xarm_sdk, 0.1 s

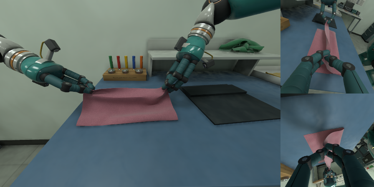R 462 -88 919, -25 48 -84, -97 -8 24, 0, tips 0 -5 146, 12 3 147, -12 3 147. L 439 156 919, -5 -87 -48, -97 -8 24, 0, tips 0 1 145, 12 -1 147, -12 -7 148. Base. Head 0 32. Camera 198 0 1055, 85 0 -52, 0 -100 0
right.set_servo_cartesian([462.3, -88.5, 919.4, 163.9, 29.0, -93.1])
right.set_gripper_position(0)
right.move_thumb(0.0, -4.8, 145.6)
right.move_index(11.5, 3.0, 146.6)
right.move_middle(-11.5, 3.3, 147.1)
left.set_servo_cartesian([438.8, 155.8, 919.5, 153.7, -57.3, -62.5])
left.set_gripper_position(0)
left.move_thumb(0.0, 1.4, 144.6)
left.move_index(11.5, -1.1, 147.0)
left.move_middle(-11.5, -7.3, 148.1)
base.move(0.0, 0.0, 0.0)
head.move(0.0, 31.5)

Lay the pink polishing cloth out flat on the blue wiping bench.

right.set_servo_cartesian([472.0, -87.6, 909.3, 162.2, 28.9, -93.8])
right.move_thumb(0.0, 10.9, 137.4)
right.move_index(11.5, -9.7, 140.6)
right.move_middle(-11.5, -9.9, 140.5)
left.set_servo_cartesian([447.9, 156.7, 909.7, 150.9, -56.4, -59.9])
left.move_thumb(0.0, -12.8, 136.7)
left.move_index(11.5, 11.6, 140.0)
left.move_middle(-11.5, 8.2, 140.7)
